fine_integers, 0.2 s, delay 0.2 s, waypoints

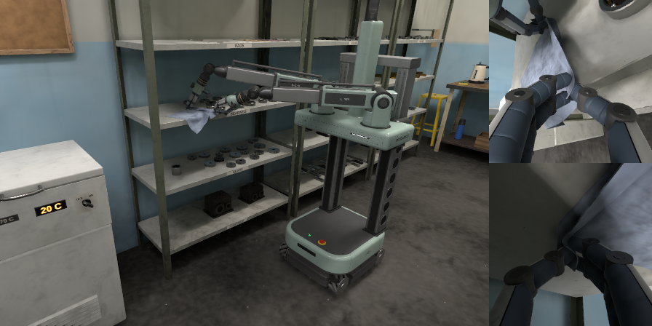R 637 -687 1007, 38 -33 -86, 62 78 -3, 0, tips 0 -4 145, 12 4 148, -12 4 147. L 568 -503 1003, 46 -74 -49, -60 15 -79, 0, tips 0 6 147, 12 -7 148, -12 -6 148. Camera 1621 976 1442, -60 -70 -38, -77 64 2
63731,-68657,100655,8606,24976,-2712,0,0,-444,14547,1151,411,14803,-1152,412,14688,56755,-50339,100323,-12726,23392,-15619,0,0,563,14662,1151,-653,14847,-1152,-612,14776

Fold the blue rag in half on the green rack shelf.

61272,-71341,100669,9600,24493,-2839,0,0,858,13899,1152,-995,14151,-1151,-625,14201,57013,-51975,100255,-10883,23904,-14493,41,0,-1026,13903,1151,735,14196,-1151,710,14205
